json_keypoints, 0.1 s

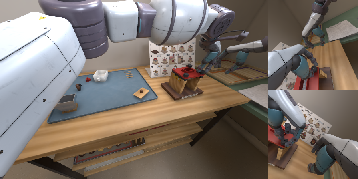R 704 -590 167, 11 5 -99, 99 11 11, 45, tips 22 25 153, 29 90 155, 6 91 154. L 690 -450 170, 0 0 -100, -56 83 0, 0, tips 7 -44 153, 37 -72 155, 9 -56 86. Camera 263 -9 400, 78 -8 -62, -11 -99 0
{"right": {"points": [690.8, -595.4, 285.7, 671.3, -593.4, 162.9, 735.9, -586.1, 170.2], "thumb": [21.7, 24.8, 152.8], "index": [29.5, 90.4, 154.6], "middle": [6.0, 90.9, 154.2]}, "left": {"points": [689.5, -450.0, 290.0, 684.4, -441.9, 169.9, 695.5, -458.5, 170.0], "thumb": [7.0, -43.6, 152.8], "index": [37.1, -72.2, 155.2], "middle": [8.8, -55.7, 86.5]}}

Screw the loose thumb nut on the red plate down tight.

{"right": {"points": [691.1, -595.7, 285.4, 671.5, -593.6, 162.6, 736.1, -586.3, 169.9], "thumb": [21.9, 24.0, 152.9]}, "left": {"points": [690.1, -450.2, 288.9, 684.9, -442.0, 168.8, 696.1, -458.6, 168.9], "thumb": [3.0, -43.6, 151.8], "index": [41.1, -72.2, 154.2], "middle": [8.8, -55.7, 86.6]}}
